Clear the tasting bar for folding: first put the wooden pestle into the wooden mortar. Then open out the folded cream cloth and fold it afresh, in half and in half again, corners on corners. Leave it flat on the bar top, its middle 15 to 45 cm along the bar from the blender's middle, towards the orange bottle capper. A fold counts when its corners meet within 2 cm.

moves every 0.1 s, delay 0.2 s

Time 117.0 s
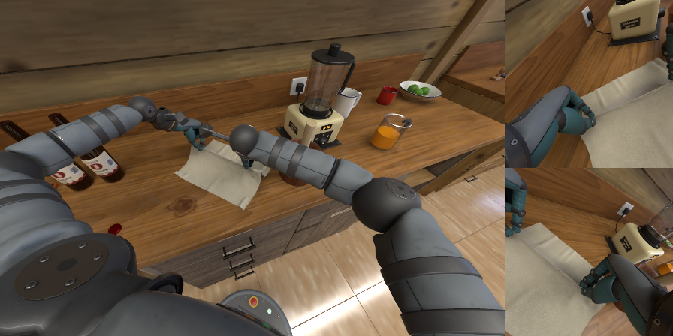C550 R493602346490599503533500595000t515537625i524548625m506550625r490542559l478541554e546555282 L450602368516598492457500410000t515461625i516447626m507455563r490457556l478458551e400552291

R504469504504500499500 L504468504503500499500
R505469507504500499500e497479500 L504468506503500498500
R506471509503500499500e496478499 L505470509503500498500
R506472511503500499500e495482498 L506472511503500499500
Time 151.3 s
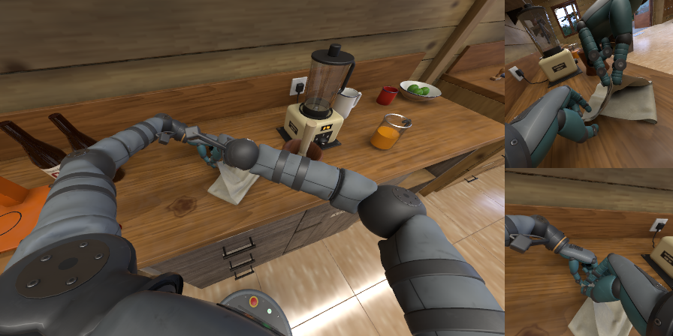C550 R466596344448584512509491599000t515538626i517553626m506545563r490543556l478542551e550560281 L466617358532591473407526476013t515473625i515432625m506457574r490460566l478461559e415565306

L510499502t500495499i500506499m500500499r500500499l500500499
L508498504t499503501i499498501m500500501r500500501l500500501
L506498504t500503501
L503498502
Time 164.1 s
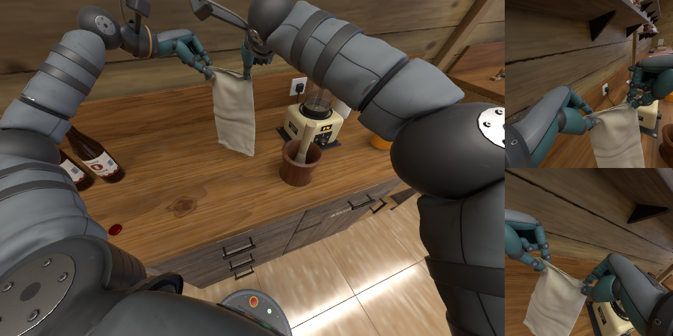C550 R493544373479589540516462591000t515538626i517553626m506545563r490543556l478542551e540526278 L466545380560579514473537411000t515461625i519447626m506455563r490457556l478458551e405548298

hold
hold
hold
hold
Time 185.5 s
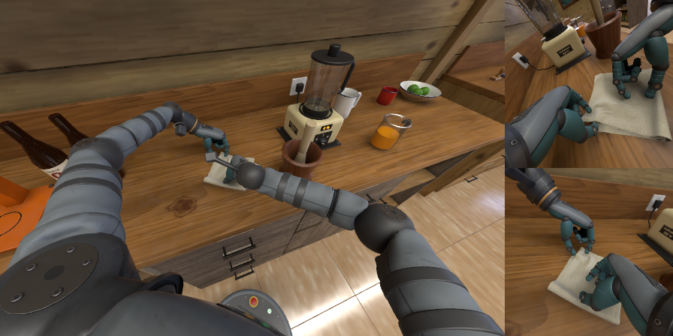C550 R475618343451587510517498598013t515527624i515566625m506544574r490541566l479539560e551570278 L465619369514598483406507468013t515473624i515433625m507456574r490460566l479461560e420561310

Lt501495499i501505499m500500499r500500498l500500499
Lt501494499i501507499m500500497r500500497l500500497
L501500498500503500500t501487497i502512497
L502500499500507499500t502480494i503520493m500500497r500500497l501500497
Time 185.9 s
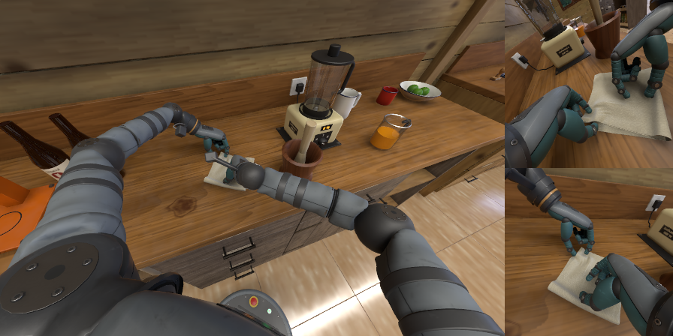C550 R475618344451587510517498598013t515527624i515566625m506544574r490541566l479539560e551570278 L465619369514598483406507468008t515470623i516437625m507456573r490460565l479461558e420562310

L503499501501510499500t502476491i504523490m500500497r500500497
L504499501501511499500t502481492m500500497l501499498
L504499500501510499500t502481492i504518492m500500497r500500497l500500498
L503499499500510499500m500500497l500500498
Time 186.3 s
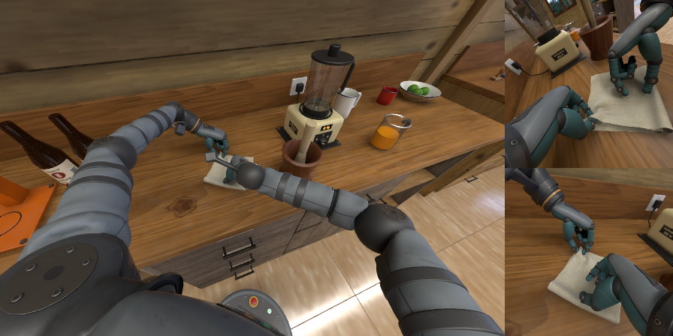C550 R475618343451587510517498598013t515527624i515566625m506544574r490541566l479539560e551570278 L466619370513597481402509481000t516460622i517446622m507456569r491460561l479461555e428563314

L502498498500508499500m500500497r499500497l500500498
L503498496t501483493i503516493m500500497l500499498
L501498495500501500500t501486495i503514495m500500497r500499498
Lt501488496i502512496l500499499
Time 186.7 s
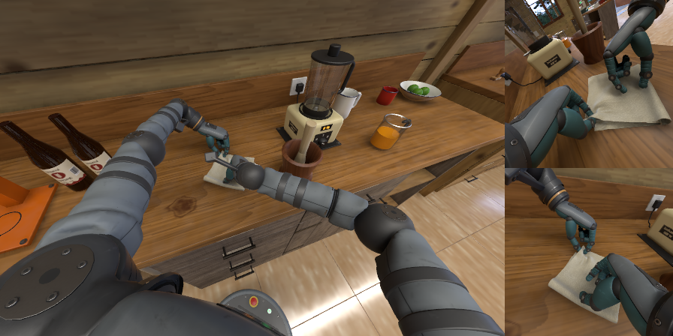C550 R474618343451587510517498598013t515527624i515566625m506544574r490541566l479539560e551570278 L467619371512597480401511492000t516460622i517446623m507456565r490460558l479460553e439563318

L501499496t500490497i501510497m500499498r500499499l500499499
Lt499492498i500507498r499499499
Lt500495499i501504499l500499499
Lt500497499i501502499r500498499l500499500
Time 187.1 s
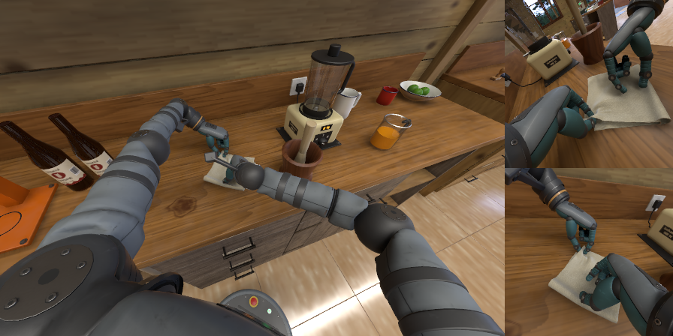C550 R474618343451587510517498598013t515527624i515566625m506544574r490541566l479539560e551570278 L467619371512597480401511492000t516461623i517447624m507455563r490459557l478459551e442563319

Lt499498500i500501500m500500502r500499500l500500501
Lt499499500r500500501
R501498498 L500498496500499501500t499502500i499497500r500501502
R501497498 L498497497500497501500t499508501i499491501m500503505r500502506l501503503
L496497497500497501500t499512501i498488501m499501508r500501505l501501504
L495497496500497502500i499490501m499500505l500501504
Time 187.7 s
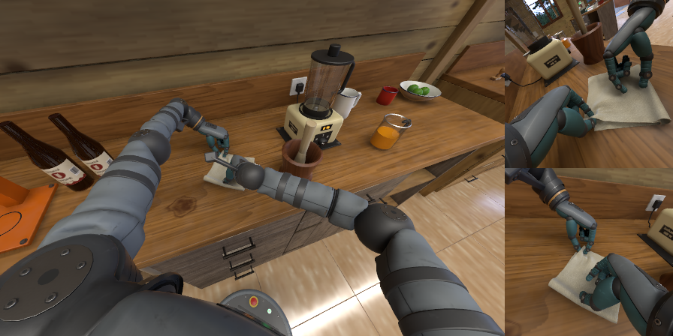C550 R474617343451587510517498598013t515527624i515566625m506544574r490541566l479539560e551570278 L467619371512597480401510491000t515462624i516445624m507455565r490458558l478459552e440563318

L496497496500496502500m500500502r500500502l500500502
L496497495500496502500m500500502r500500502l500500502
L496494495500495502500m500500503r500500502
L496491496500494502500r500500502l501500502
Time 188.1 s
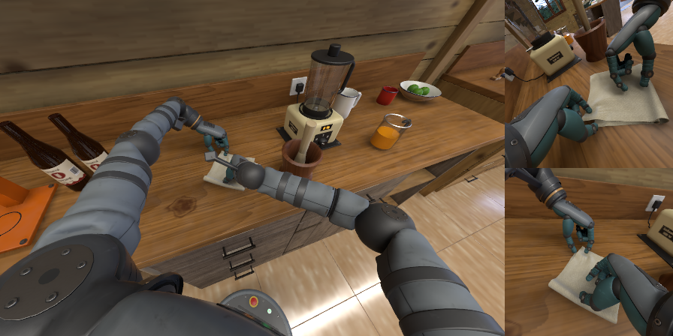C550 R474617343451587510517498598013t515527624i515566625m506544574r490541566l479539560e551570278 L464618371510597480401507485013t515473625i515434626m506457571r490459563l478461556e433562316

L500490497500494503500m500500502r500500502
L505490497500494503500l500500502
Ll500500501
hold
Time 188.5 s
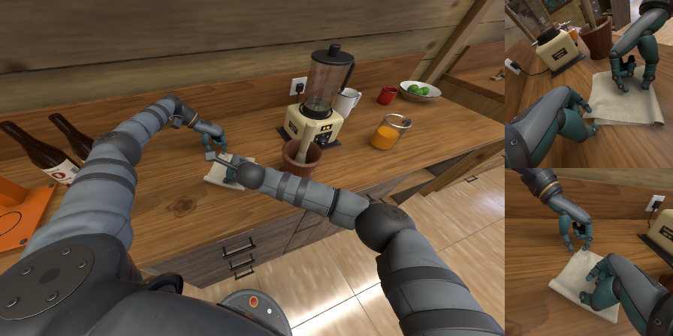C550 R475617343451587510517498598013t515527624i515566625m506544574r490541566l479539560e552570278 L464615371508598480403503477013t515473625i515433626m506457574r490459566l479461559e426560313

L501499498500499500500
hold
hold
hold
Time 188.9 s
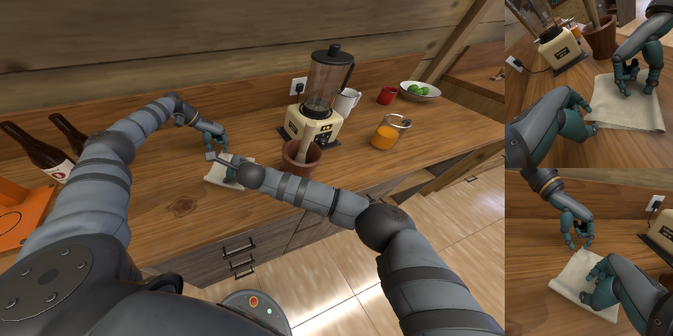C550 R475617343451587510517498598013t515527624i515566625m506544574r490541566l479539560e552570278 L464614371508598481403503474013t515473625i515433626m506457574r490459566l478461559e425560313

hold
R500499498
L501498497
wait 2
L500499497
hold
R501498502500498500500 L500498497499499500500
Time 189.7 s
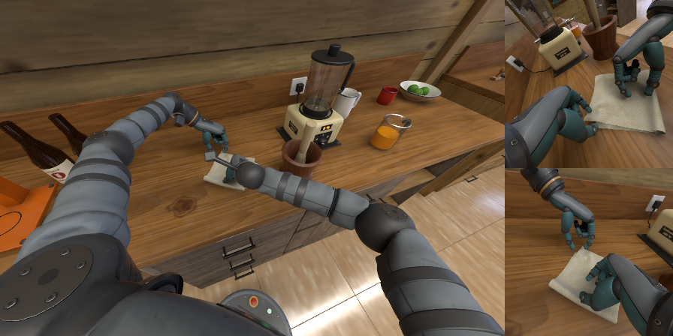C550 R474617343451587510517498598013t515527624i515566625m506544574r490541566l479539560e551570278 L464614371508598481403503474013t515473625i515433626m506457574r490459566l478461559e425560313

R504495508499493499500 L498496497496496499500
R506495514499489498500 L496494497494493499500
R507498517499488498500 L495493496493491499500
R506501514499490499500 L495493496493491500500
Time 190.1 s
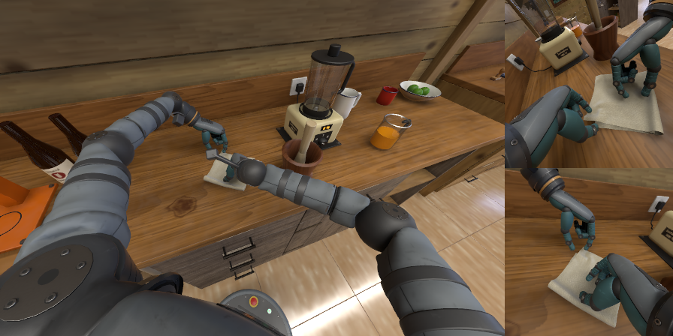C550 R475616346452587506510499599013t515527624i515566625m506544574r490541566l479539560e551567279 L463613371510597477405502470013t515473625i515433626m506457574r490459566l478461559e425559313

R504503508500493500500 L495493496493491500500
R502506502 L495493495493491499500
R501507499 L495493495493491499500e500496501
R501506494500501499500 L497495494494492500500
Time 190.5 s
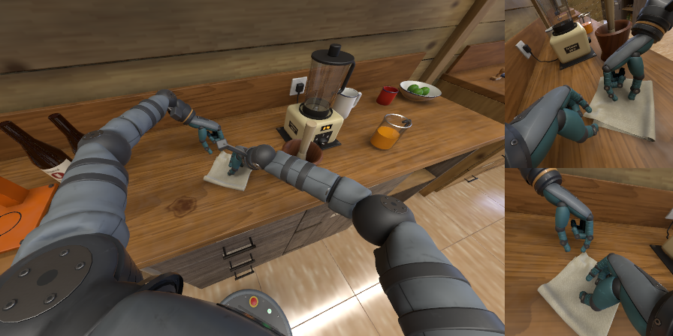C550 R477617352453588499497500600013t515527624i515566625m506544574r490541566l479539560e549566279 L461610369514594468410499457013t515473625i515433626m506457574r490459566l478461559e423558312

R504503489500503499500 L500497493496493500500
R506501485500505500500e511509496 L503499490498494500500
R507501483500506500500e512513494 L504500488499493500500
R506501483500506500500i500499500 L504500487499492500500
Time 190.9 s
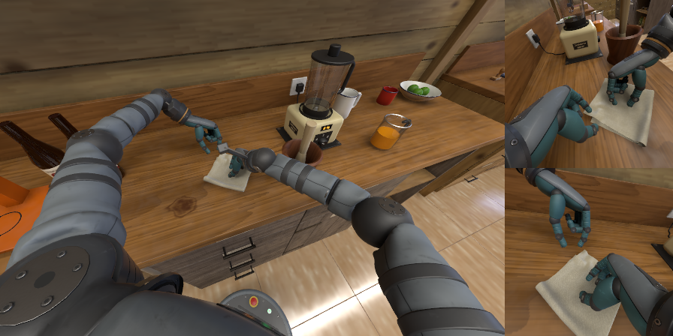C550 R478619349453588500500500600013t515528624i515567625m506544574r490541566l479539560e552568279 L460608367519591463415496447013t515473625i515433626m506457574r490459566l478461559e419557310

R506501483500506500500 L503499488498492500500
R506501483500506500500 L503500488498493500500
R506501483499506500500 L504500488498493500500
R506501484499505499500 L504500488498493500500
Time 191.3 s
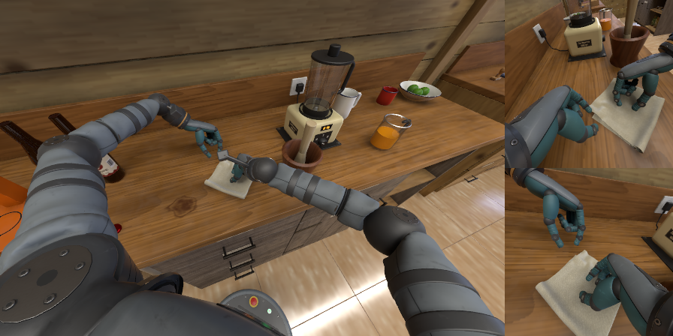C550 R480619343453588505509499600012t515528624i515566625m506544574r490541566l479539560e557571277 L462608363523590463422494438013t515473625i515433626m506457574r490459566l478461559e411556304

R506501484500505499500 L503500489499493500500
R504496488500504500500 L503500489499492500500
R502487495t499499501 L504500489498492499500
R500482506499501501500 L505502489498494499500
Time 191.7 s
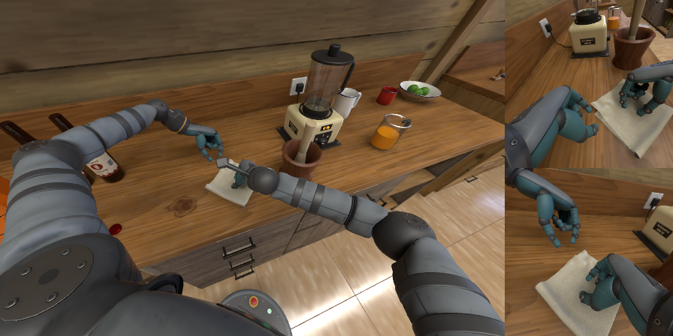C550 R483619337454588508516499599012t515528624i515566625m506544574r490541566l479539560e560573275 L463609359527589463429493430013t515473625i515433626m506457574r490459566l478461559e406555299

R498486518498500501500e489485508 L505504491499496500500
R497491526497500502500t500501499 L506505493500497500500
R497494528497500502500 L507506494500499500500
R498498525498500502500 L506507495
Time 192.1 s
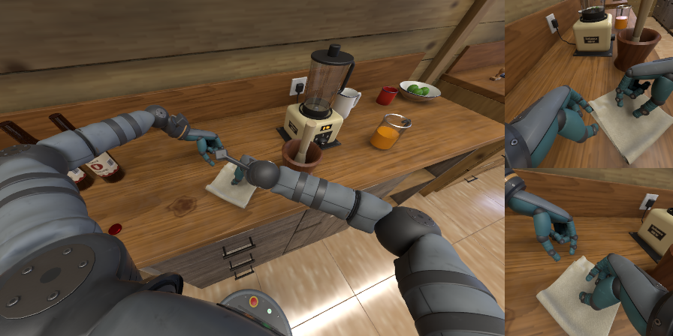C550 R482613343453588506518502598013t515527625i515566625m506544574r490541566l479539560e557567278 L465610355531588464435492424013t515473625i515433626m506457574r490459566l478461559e404554297

R498503521499500502500 L506506496
R499504514499500502500 L504504496
hold
hold
